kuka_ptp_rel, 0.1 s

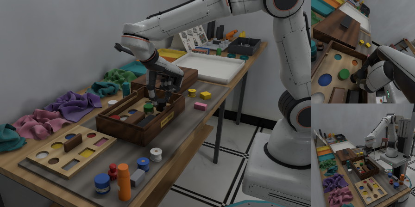R joints -20 16 97 -65 114 98, 528 48 93, 0 0 -100, -36 -93 0, 20, tips 21 38 176, 22 94 178, 9 64 89, -14 61 80, -32 59 73. Torso joints 355. Camera 150 904 536, 38 -81 -44, -90 -43 1

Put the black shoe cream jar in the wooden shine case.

PTP_REL {A1 0.03, A2 0.26, A3 0.44, A4 0.47, A5 -0.91, A6 0.76}
GRIP(4.2)
